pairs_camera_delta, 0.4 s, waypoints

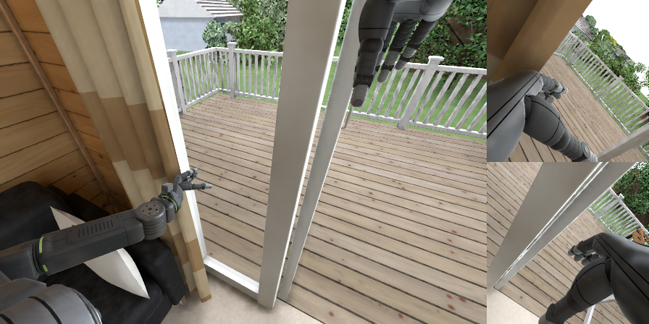R 137 -91 237, 0 80 60, 46 -53 71, 81, tips 13 -10 103, 18 89 104, 3 89 105, -11 90 102, -24 88 86. L -135 53 656, 81 -20 54, 57 43 -70, 81, tips 13 10 103, 18 -89 104, 3 -90 105, -11 -90 102, -24 -88 86. Camera 1490, 0 -80 -60

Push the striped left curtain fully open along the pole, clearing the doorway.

R: position x=+0 y=+0 z=+0 rotation rx=+0.1 ry=+0.0 rz=+0.0 | L: position x=-85 y=-28 z=+38 rotation rx=+0.3 ry=-2.8 rz=-2.0 thumb thumb_x=+0 thumb_y=+0 thumb_z=+0 index index_x=+0 index_y=+0 index_z=+0 middle middle_x=+0 middle_y=-2 middle_z=-1 ring ring_x=+0 ring_y=+0 ring_z=+0 little little_x=+0 little_y=+0 little_z=+0
